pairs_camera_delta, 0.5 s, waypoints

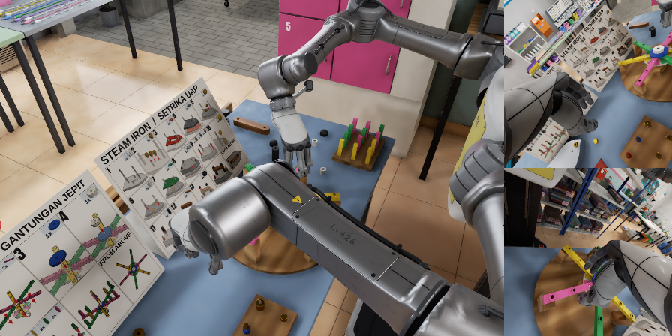R 114 -8 1013, 2 75 66, 31 62 -72, 51, tips 13 17 134, 25 84 135, 6 84 135, -11 43 72. L -79 154 679, 2 75 66, 61 51 -61, 32, tips 15 -27 134, 25 -75 135, 7 -75 135, -11 -44 71. Base. Camera 804, -2 -76 -66

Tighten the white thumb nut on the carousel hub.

R: position x=-38 y=+37 z=-43 rotation rx=-0.2 ry=-0.5 rz=-0.2 thumb thumb_x=+0 thumb_y=+0 thumb_z=+0 index index_x=+0 index_y=+0 index_z=+0 middle middle_x=+0 middle_y=+0 middle_z=+0 ring ring_x=+0 ring_y=+0 ring_z=+0 | L: position x=+0 y=+0 z=+0 grip=-1 thumb thumb_x=+0 thumb_y=+1 thumb_z=+0 index index_x=+0 index_y=+1 index_z=+0 middle middle_x=+0 middle_y=+0 middle_z=+0 ring ring_x=+0 ring_y=+0 ring_z=+0 | base forward=+0 left=+0 turn_left=+0.0
